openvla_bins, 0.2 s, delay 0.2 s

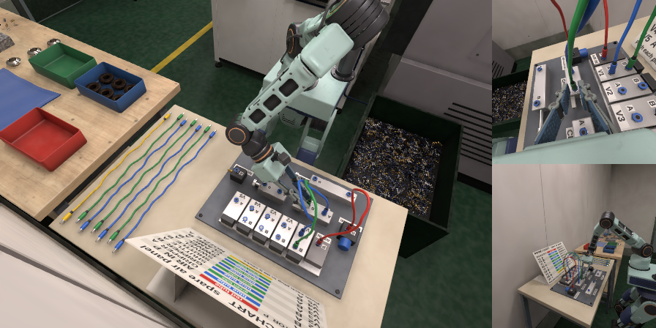R 170 101 816, 66 69 31, -49 70 -52, 22. Base. Camera 1651, 4 -57 -82

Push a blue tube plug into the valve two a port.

112 110 121 135 130 132 41 128 128 128
